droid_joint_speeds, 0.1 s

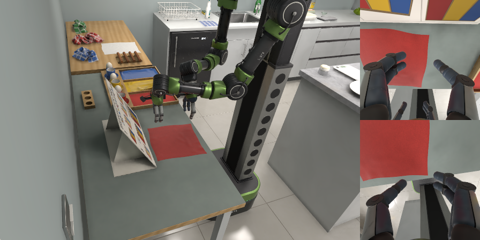R joints -36 -5 107 31 -76 130, 367 54 902, -1 0 -100, -7 -100 0, 55, tips 0 -36 146, 12 36 147, -12 35 147. L joints -14 16 82 39 -91 102, 544 38 902, -1 0 -100, -8 -100 0, 56, tips 0 37 145, 12 -36 147, -12 -36 146. Torso joints 726. Base. Camera 877 1064 1685, -33 -73 -60, -93 36 8

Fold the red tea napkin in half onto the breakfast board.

[0.00, 0.00, 0.00, 0.00, 0.00, 0.00, 0.56, 0.000, 0.000, 0.000, 0.000, 0.000, 0.000, 0.000, 0.000, 0.000, 0.00, 0.00, 0.00, 0.00, 0.00, 0.00, 0.55, 0.000, 0.000, 0.000, 0.000, 0.000, 0.000, 0.000, 0.000, 0.000, 0.000, 0.021, 0.194, -0.01]
